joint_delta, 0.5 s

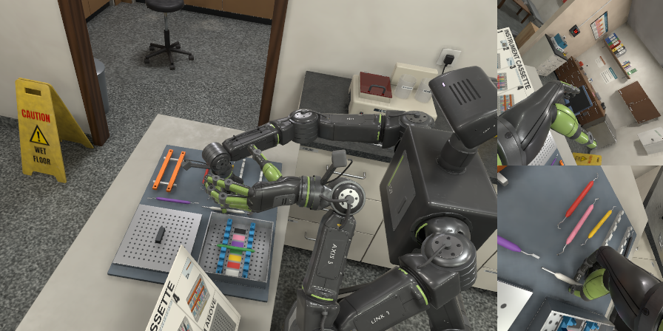R joints 78 8 -84 48 80 -104 130, 547 -74 894, -23 45 -87, -12 -90 -43, 1, tips 18 22 126, 20 41 116, 6 36 72, -9 33 68, -19 34 62. L joints 63 33 -24 134 14 -97 135, 510 185 1333, 83 -56 3, -56 -82 10, 96, tips 15 12 123, 21 -106 124, 4 -106 125, -13 -107 122, -28 -104 102. Torso joints 443. Base. Camera 445 712 1839, 5 -72 -69, -98 -15 9

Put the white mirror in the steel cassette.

R520507513518507471509499t502505500i500500500m500500501r500501499l501500500 L500500500501500499500500 B500500500
